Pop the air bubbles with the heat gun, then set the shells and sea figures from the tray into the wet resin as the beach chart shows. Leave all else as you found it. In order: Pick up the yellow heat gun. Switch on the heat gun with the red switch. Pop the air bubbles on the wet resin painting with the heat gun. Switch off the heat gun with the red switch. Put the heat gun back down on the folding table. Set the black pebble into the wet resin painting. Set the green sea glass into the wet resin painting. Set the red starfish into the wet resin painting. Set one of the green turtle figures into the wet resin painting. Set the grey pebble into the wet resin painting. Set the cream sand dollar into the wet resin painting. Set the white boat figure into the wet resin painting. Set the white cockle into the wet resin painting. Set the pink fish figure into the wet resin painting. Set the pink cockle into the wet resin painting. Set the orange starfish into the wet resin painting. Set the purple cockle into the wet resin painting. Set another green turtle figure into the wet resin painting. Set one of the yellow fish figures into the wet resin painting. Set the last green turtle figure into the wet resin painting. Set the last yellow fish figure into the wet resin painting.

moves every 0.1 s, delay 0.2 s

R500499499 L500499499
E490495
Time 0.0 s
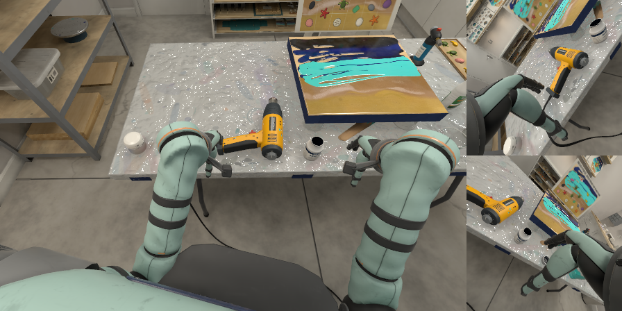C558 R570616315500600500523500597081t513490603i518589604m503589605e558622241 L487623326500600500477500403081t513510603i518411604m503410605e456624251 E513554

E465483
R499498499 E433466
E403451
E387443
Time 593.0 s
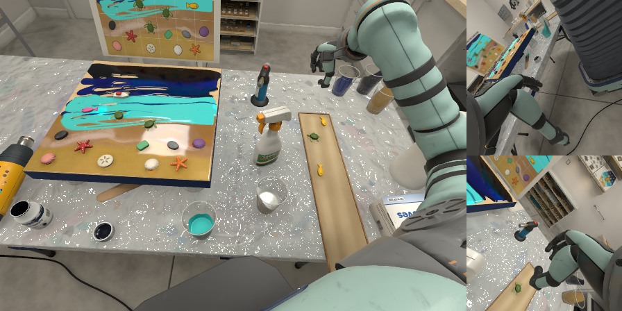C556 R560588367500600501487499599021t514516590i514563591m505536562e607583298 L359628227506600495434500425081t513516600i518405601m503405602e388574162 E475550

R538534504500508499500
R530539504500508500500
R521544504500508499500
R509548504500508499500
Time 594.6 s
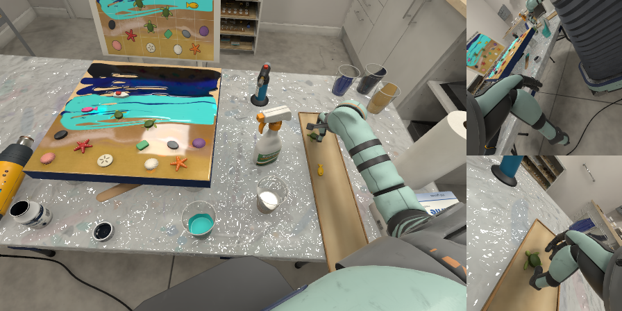C556 R580646372501600500521500598021t514516590i514563591m505536562e596609279 L359627227506600495434500425081t513516600i518405601m503405602e388574162 E475550

R501501499500502500500
R502503499500505500500
R502505499501507500500
R501506499501508500500
R501507499500505500500
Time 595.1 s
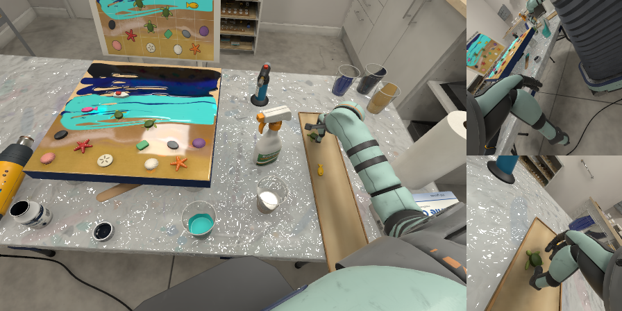C556 R580648372501600500527499596021t514516590i514563591m505536562e594610278 L359627227506600495434500425081t513516600i518405601m503405602e388574162 E475550

R501507500500502500500
R501506499
R501504499
R501502499
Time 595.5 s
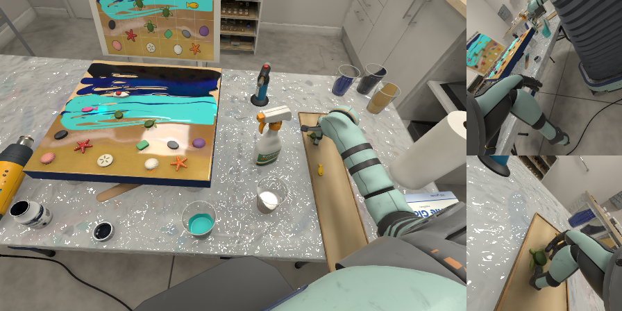C556 R580651372501600501532499595021t514516590i514563591m505536562e592612278 L359627227506600495434500425081t513516600i518405601m503405602e388574162 E475550

R501501499
hold
hold
R501500500i499501501
hold
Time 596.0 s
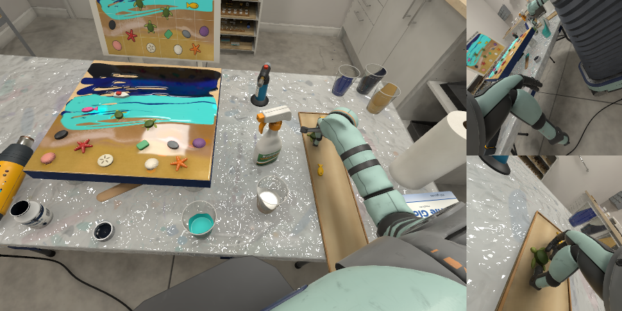C556 R580652372501600501532499595021t514516590i514563591m505536562e592612278 L359627227506600495434500425081t513516600i518405601m503405602e388574162 E475550

Rt499499501
Ri499501502
Rt500503500i500498501
R501500499t501505500i501496501
Ri501495500
Ri501495500
Rt500502500i500495500
Rt500502500i500495500
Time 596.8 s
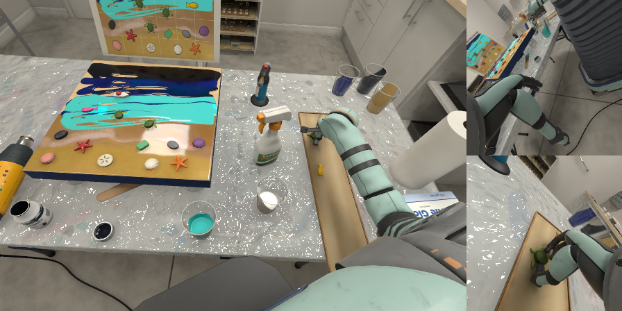C556 R580652372501600501532499595015t514520591i514559591m505536562e592612278 L359627227506600495434500425081t513516600i518405601m503405602e388574162 E475550

Rt500502500i500496501
Rt500503500i500496501
Rt500500499i500499500
Rt500501499i500498499m500500498
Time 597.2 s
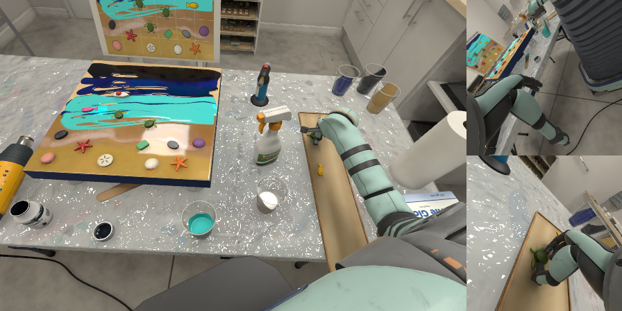C556 R580652372501600501532499595011t514522591i515554592m505536562e592612278 L359627227506600495434500425081t513516600i518405601m503405602e388574162 E475550

Rm500500497
Rt500503499i500497499
Rm500500497
hold
hold
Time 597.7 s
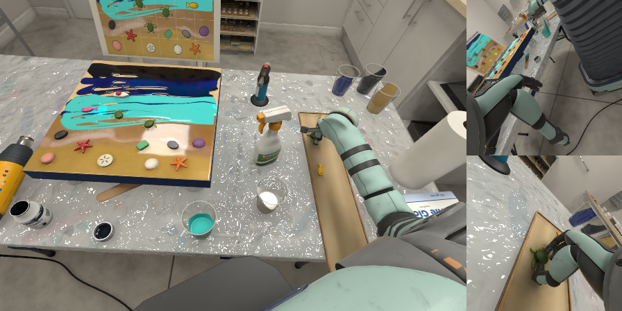C556 R580652372501600501532499595009t514523590i515554591m505536559e592612278 L359627227506600495434500425081t513516600i518405601m503405602e388574162 E475550

R501498500500501500500
R501497500499502500500
R502496499499504501500t500501500m500501499
R503495498500507501500
R503495498500511500500
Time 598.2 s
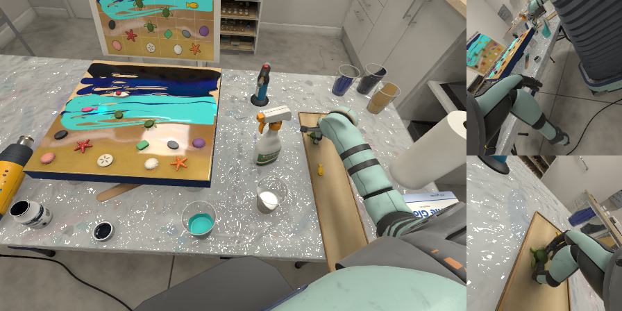C556 R580652372501600500533500594009t514523590i515554591m505536558e591612279 L359627227506600495434500425081t513516600i518405601m503405602e388574162 E475550

R503497498500514499500
R502499497500514500500
R502499496500514500500
R502498497500515499500
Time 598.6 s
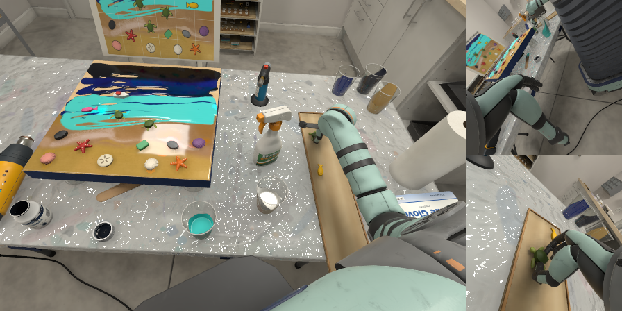C556 R581651371500600500550500587010t514523591i515554591m505537557e586615279 L359627227506600495434500425081t513516600i518405601m503405602e388574162 E475550

R502499497500515500500
R503500497500515500500
R503499497500515499500
R502499497500515499500
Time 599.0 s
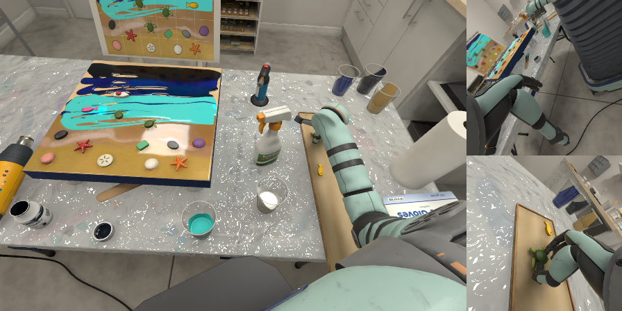C556 R582651370500600500566500575010t514523591i515554591m505537557e580617280 L359627227506600495434500425081t513516600i518405601m503405602e388574161 E475550

R502499497500515500500
R502499497500515500500e486500506
R503499497500515500500
R502499497500515500500
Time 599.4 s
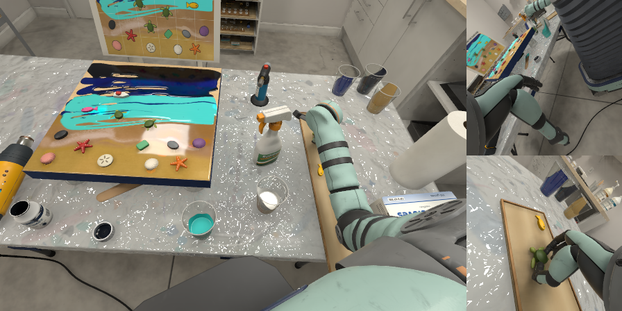C556 R583651369500600500582500558010t514523591i515554591m505537557e573618282 L359627227506600495434500425081t513516600i518405601m503405602e388574161 E475550

R502499497499514499500
R502499496499514499500
R503500496500515500500
R502499497500515500500
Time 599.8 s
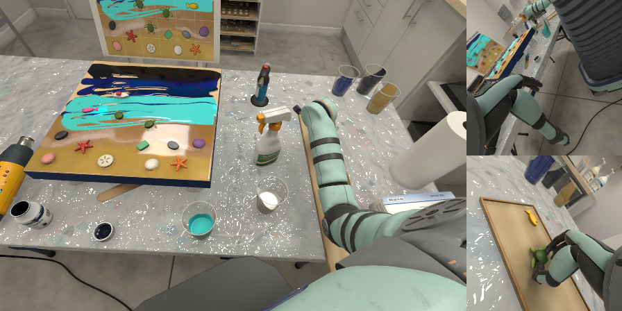C556 R584651368500600499594500535010t514523591i515554591m505537557e564618286 L359628227506600495434500425081t513516600i518405601m503405602e388574162 E475550

R502499497500515499500
R503500498500513499500
R503501499500511500500
R501502499500507500500
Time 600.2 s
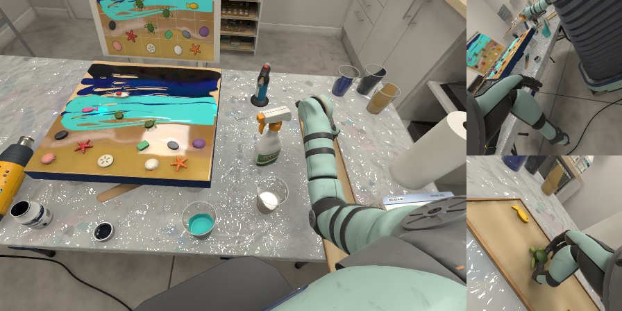C556 R584651367500600500599500515010t514523591i515554591m505537557e559618289 L359628227506600495434500425081t513516600i518405601m503405602e388574162 E475550

R501501499500503500500
R501500500500501500500
hold
hold
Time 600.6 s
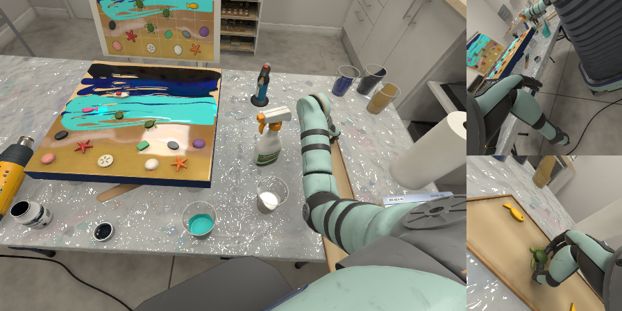C556 R585652366500600500600500504010t514523591i515554591m505537557e557616291 L359628227506600495434500425081t513516600i518405601m503405602e388574161 E475550

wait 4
R501500500
hold
hold
Ri500499500
Rt500501500i500499500
Rt500499500i500501500
Rt500498500i500502500
R501500499t500497500i500502500
Rt500496500i500503500
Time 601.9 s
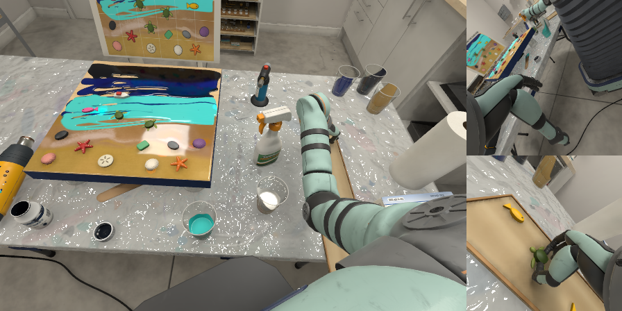C556 R585652367500600500600500504011t514523591i515555591m505537557e557616291 L359628227506600495434500425081t513516600i518405601m503405602e388574162 E475550

Rt499496500i499504500
Rt499496500i499504500
hold
Rt500499500
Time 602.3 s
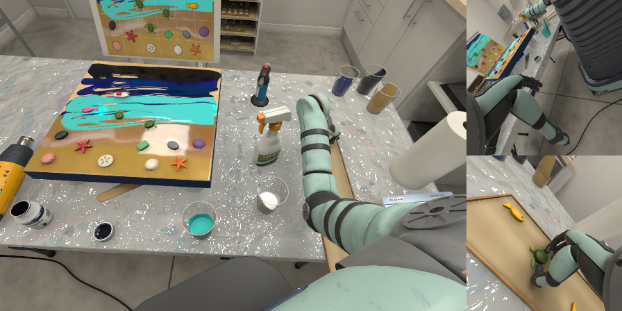C556 R585652367500600500600500504017t513518591i514558591m505537557e557616291 L359628227506600495434500425081t513516600i518405601m503405602e388574162 E475550

Rt500501500
Rm500499506
Rt500503500i500498500m500499504
Rm500500501
Rm500500498
R501498500t501502499m500500498
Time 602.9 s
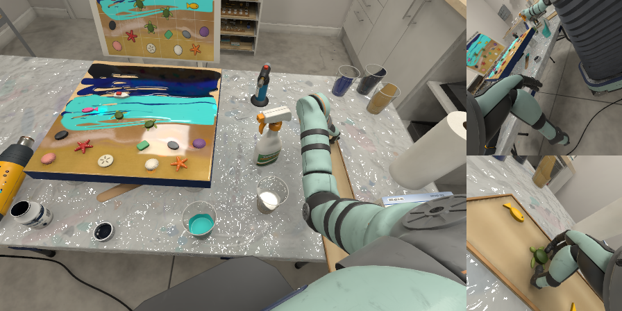C556 R585652367500600500600500504017t513518591i514559591m505536561e557616291 L359628227506600495434500425081t513516600i518405601m503405602e388574162 E475550

R501496500m500500498
R501492500t501499500i500502501m500500504
R501487500t500498501m500500504e501499503
R501501499
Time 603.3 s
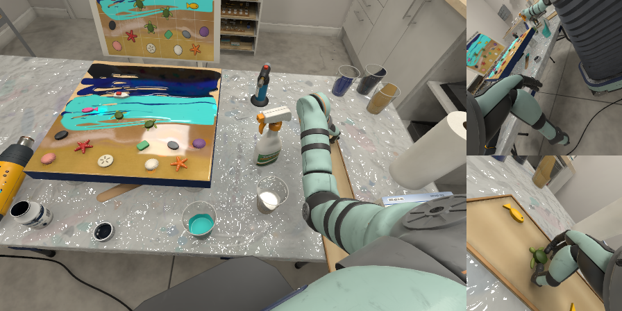C556 R585651367500600500600500504013t514521590i514557591m505536558e556616291 L359628227506600495434500425081t513516600i518405601m503405602e388574162 E475550

hold
hold
hold
hold
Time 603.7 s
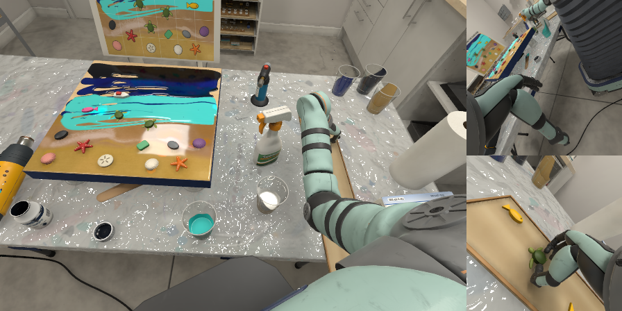C556 R585651367500600499600500504016t514519591i514559592m505536562e557616291 L359627227506600495434500425081t513516600i518405601m503405602e388574161 E475550

R501497500
R501493500
R502489502
R503488504
R505491509500501500500
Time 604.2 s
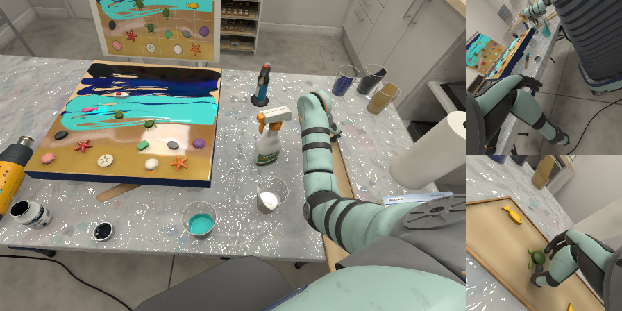C556 R585649367500600500600500504016t514519591i514559592m505536562e557616292 L359627227506600495434500425081t513516600i518405601m503405602e388574161 E475550

R506495513
R506498515500501500500
R506499515
R506498515501501500500
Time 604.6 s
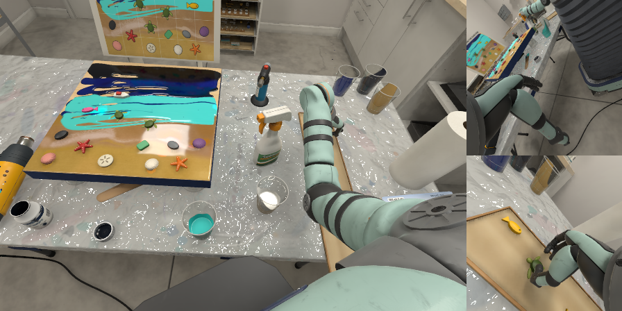C556 R586646371500600499600500503016t514519591i514559592m505536562e557614296 L359628227506600495434500425081t513516600i518405601m503405602e388574162 E475550

R506498515501501500500
R506499515
R506498515500501500500
R506499514
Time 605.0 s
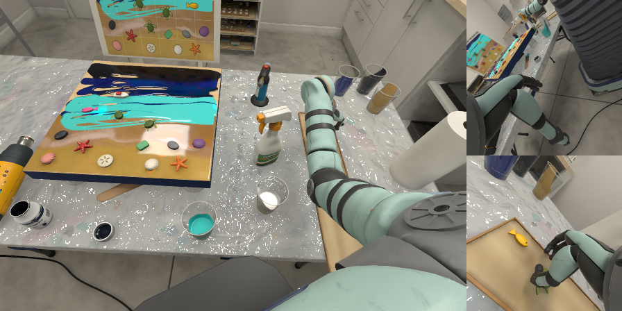C556 R589646378500600499600500501016t514519591i514559592m505536562e559609303 L359627227506600495434500425081t513516600i518405601m503405602e388574161 E475550

R505500514
R505501514501500500500
R504502513501501500500
R503503510
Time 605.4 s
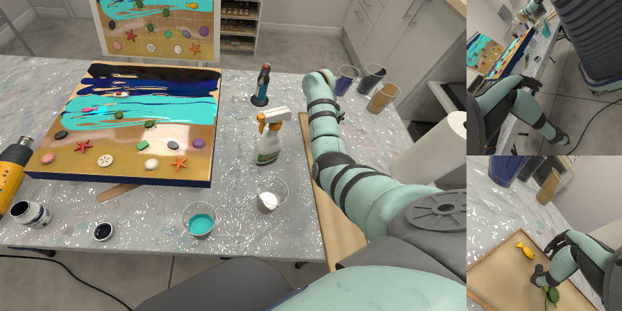C556 R591647385500600499600500500016t514519591i514559592m505536562e562601311 L359627227506600495434500425081t513516600i518405601m503405602e388574161 E475550

R501502506
R501500502
R501499500
hold
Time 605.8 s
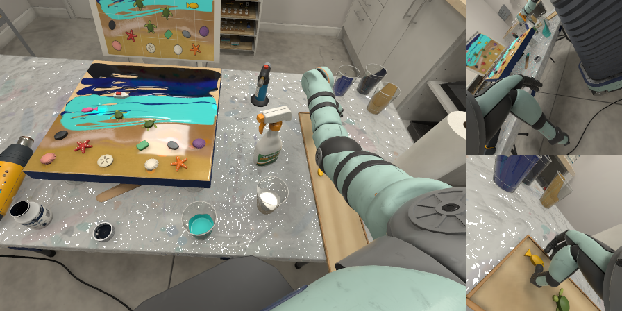C556 R592648389501600499600499499016t514519591i514559592m505536562e562597315 L359627227506600495434500425081t513516600i518405601m503405602e388574161 E475550

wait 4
R500498499
hold
hold
R501499499
hold
R501501499
R500503499
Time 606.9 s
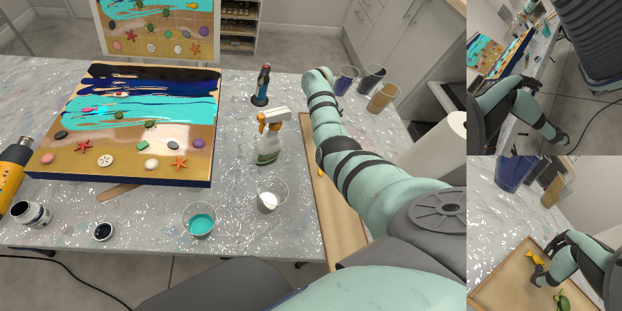C556 R592648389501600500600499499016t514519591i514559592m505536562e562597315 L359627227506600495434500425081t513516600i518405601m503405602e388574161 E475550

R500505499
R500506499
R501505499
R501504499
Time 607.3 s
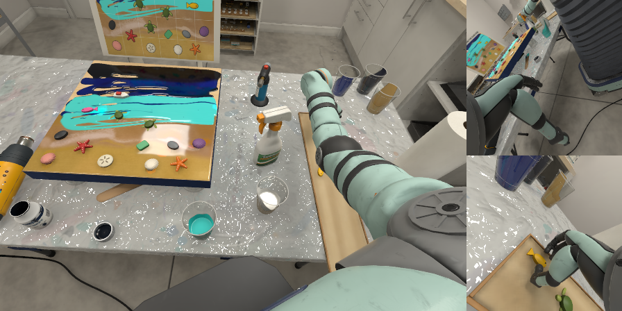C556 R592651389500600500600499499016t514519591i514559592m505536562e562596315 L359627227506600495434500425081t513516600i518405601m503405602e388574161 E475550

hold
hold
hold
Ri499501500
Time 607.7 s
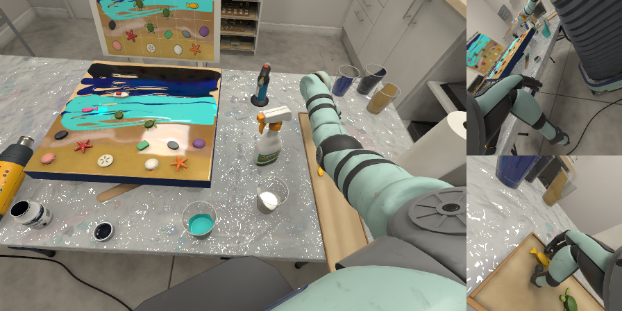C556 R592652389501600500600499499016t514519591i514559591m505536562e562596315 L359628227506600495434500425081t513516600i518405601m503405602e388574161 E475550

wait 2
Rt500505500i500496501
hold
Ri501495500
Ri501495500
Rt501502500i501495500
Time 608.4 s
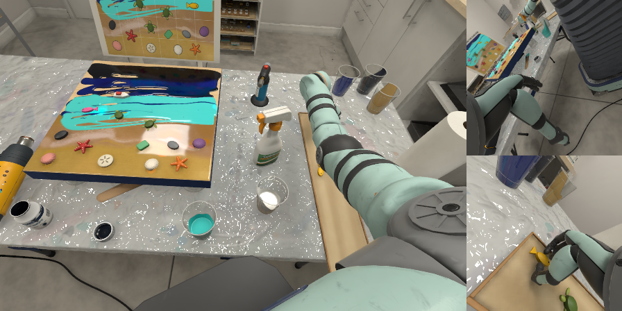C556 R592652389501600500600499499010t514523591i514556592m505536562e562596315 L359627227506600495434500425081t513516600i518405601m503405602e388574161 E475550

Ri500495500
Rt500503500i500495500
Rt500499499i500499499
Rt500501499i501498499m500500499
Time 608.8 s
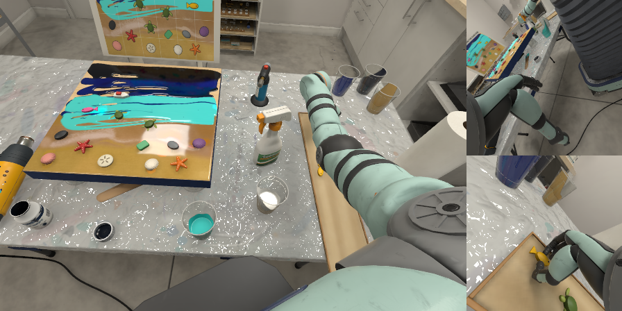C556 R592652389501600500600499499007t515525591i515552592m505536562e562596315 L359628227506600495434500425081t513516600i518405601m503405602e388574161 E475550

Rm500500498
Rt500502499m500500497
Rt500502499
Ri500498499m500500498
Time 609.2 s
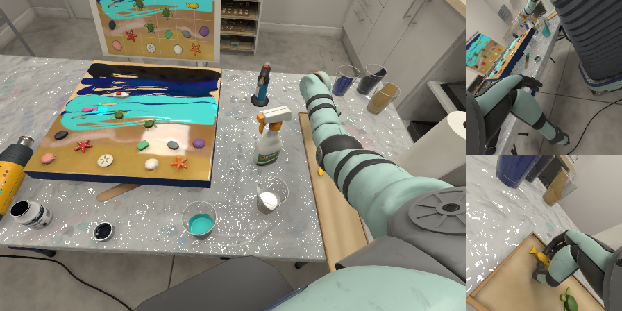C556 R592652389501600500600499499006t515525590i516551591m505536559e562596315 L359627227506600495434500425081t513516600i518405601m503405602e388574161 E475550

Rm500500498
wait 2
R501499499500500499500
R501500499500500498500
R501501500500500497500
R501500500500500497500
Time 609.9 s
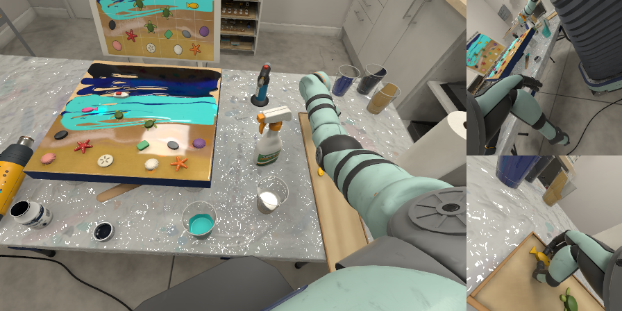C556 R592652389502600500600498499006t515525590i515551591m505536558e562596315 L359627227506600495434500425081t513516600i518405601m503405602e388574161 E475550

R501500499500500497500
hold
hold
R501501499
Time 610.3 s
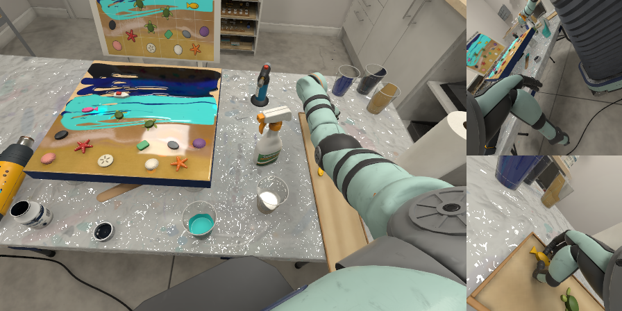C556 R592652389506600500600494499006t515526590i515551591m505536558e562596316 L359628227506600495434500425081t513516600i518405601m503405602e388574161 E475550

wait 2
R501500500
R501499500
R501497499
R501496499
R501494499
R501494499
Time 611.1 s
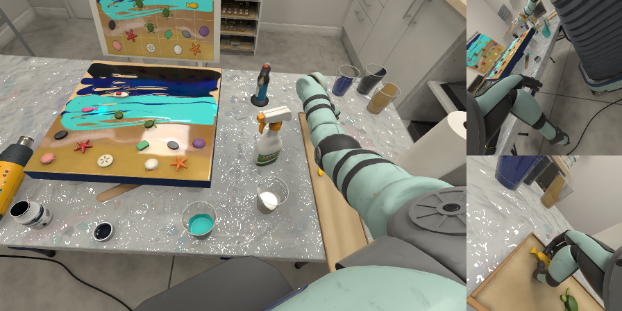C556 R592652389506600500600494499006t515525590i515551591m505536558e561596315 L359627227506600495434500425081t513516600i518405601m503405602e388574161 E475550

R501496499
hold
hold
hold
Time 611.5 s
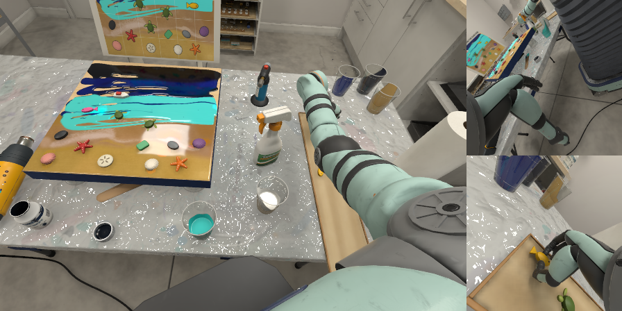C556 R592650389506600500600494499006t515525590i515551591m505536558e561596315 L359627227506600495434500425081t513516600i518405601m503405602e388574161 E475550

hold
Re509497500
Re515496501
Re515495501
Re514494502
Re513493502
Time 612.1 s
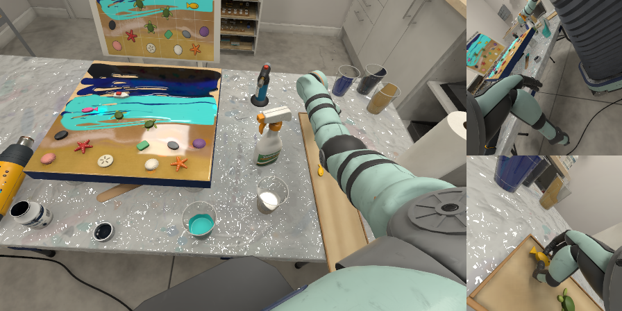C556 R592650389507600500600493499006t515525590i515551591m505536558e565596315 L359628227506600495434500425081t513516600i518405601m503405602e388574161 E475550

hold
hold
R500498499500500501500
hold
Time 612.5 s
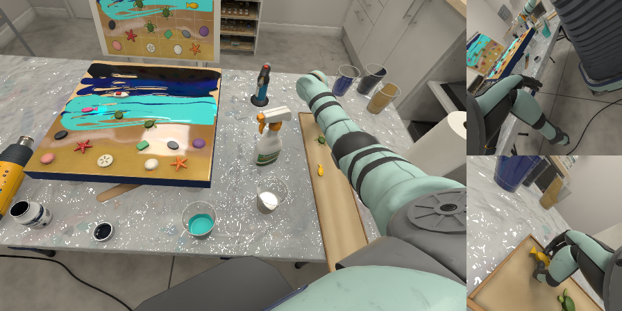C556 R592650389507600500600493499006t515525590i515551591m505536558e570594315 L359627227506600495434500425081t513516600i518405601m503405602e388574161 E475550

hold
R500496499
R500493500500499500500
R500491500
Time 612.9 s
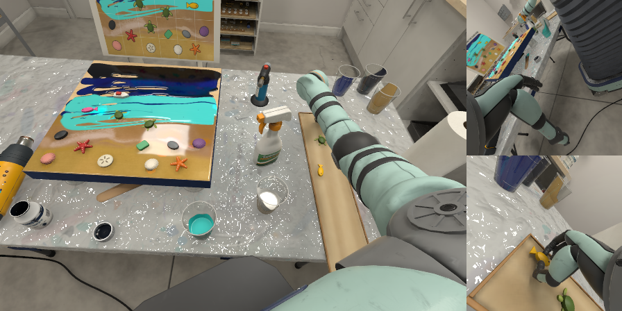C556 R592650389506600500600494499006t515525590i515551591m505536558e570594315 L359627227506600495434500425081t513516600i518405601m503405602e388574161 E475550

R499488500500499500500
R497484499500498500500
R496481499500497500500
R494481499500495500500e505502496
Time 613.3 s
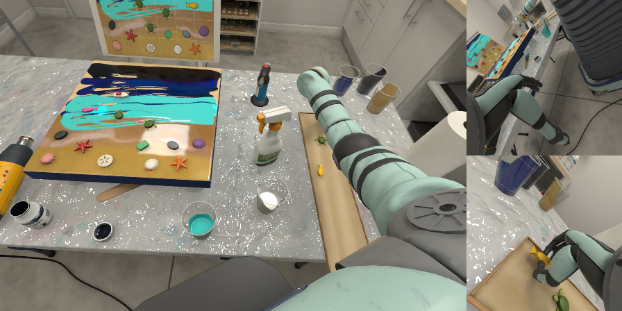C556 R591647389506600500600494501006t515525590i515551591m505536558e570594315 L359627227506600495434500425081t513516600i518405601m503405602e388574161 E475550

R493480499500495500500
R493480499500495500500
R492481499500494500500
R492481499500494500500
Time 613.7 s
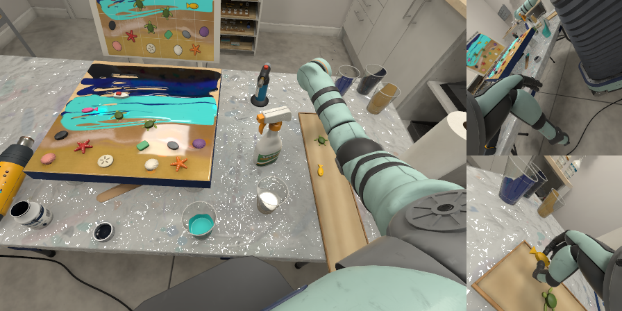C556 R588638389506600500599494508006t515525590i515551591m505536558e572597312 L359628227506600495434500425081t513516600i518405601m503405602e388574161 E475550

R492481499499494500500
R492482499499494501500
R491482499500494501500
R491481499500494500500
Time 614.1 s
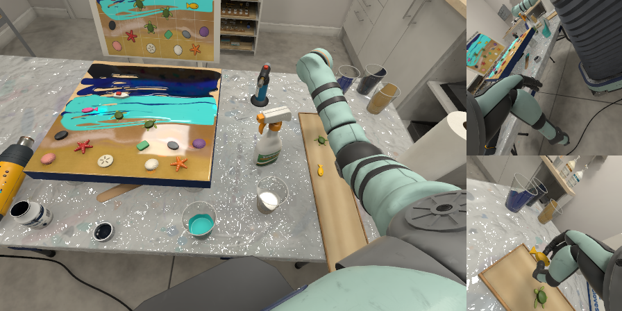C556 R585630389506600501598494516006t515525590i515551591m505536558e572598312 L359628227506600495434500425081t513516600i518405601m503405602e388574161 E475550

R491480499500493500500
R491480499500493500500
R491481499500493500500e500498502
R490482500500493500500
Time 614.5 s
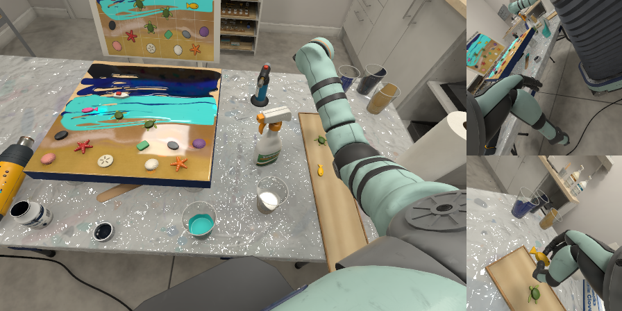C556 R580621389506600501596494528006t515525590i515551591m505536558e571598311 L359628227506600495434500425081t513516600i518405601m503405602e388574161 E475550

R489482500500493500500
R488483499500493500500
R486484499500492500500
R485486499500491500500
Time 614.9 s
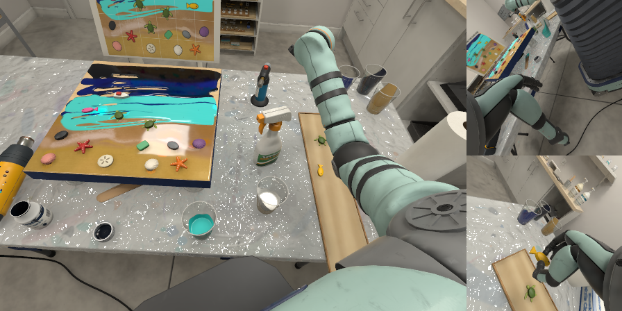C556 R575614389506600502593494537006t515525590i515551591m505536558e570598312 L359628227506600495434500425081t513516600i518405601m503405602e388574161 E475550

R484488498499491500500
R483489498500491500500
R483490499500490501500e499498502
R483492499500490501500
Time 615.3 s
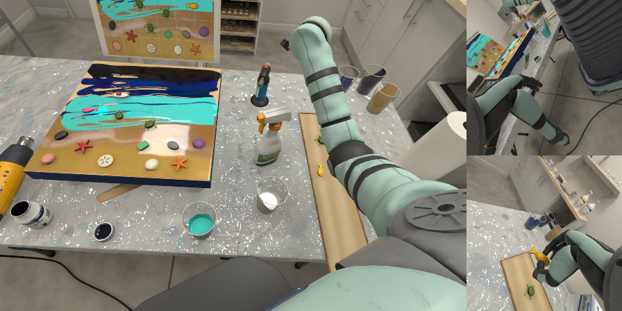C556 R567608389506600503586494550006t515525590i515551591m505536558e567598312 L359628227506600495434500425081t513516600i518405601m503405602e388574161 E475550

R482493499500491500500
R482493499500491500500
R481493498500490501500
R481493498500490501500
